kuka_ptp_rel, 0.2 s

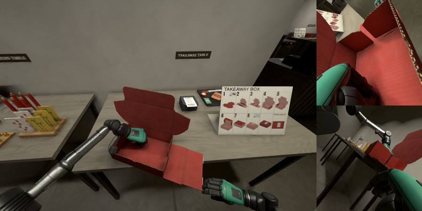R joints -25 39 -1 77 133 -71 -128, 243 -268 699, 26 59 -76, 30 70 64, 54, tips 14 13 124, 21 81 125, 4 81 125, -12 82 122, -27 84 110. L joints 35 28 -44 86 70 -66 -65, 469 57 798, 14 -2 -99, 4 100 -1, 0, tips 14 -41 124, 21 -49 125, 5 -49 124, -13 -51 122, -27 -53 109. Torso joints 301. Base. Head -5 35. Camera 115 -8 1368, 78 -7 -63, -9 -100 1

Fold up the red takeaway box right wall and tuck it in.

R: PTP_REL {A1 1.59, A2 -1.17, A3 -2.75, A4 1.81, A5 -0.86, A6 3.25, A7 0.97}
R: GRIP(53.8)
L: PTP_REL {A1 0.01, A2 -0.07, A3 -0.03, A4 -0.11, A5 -0.02, A6 0.02, A7 -0.03}
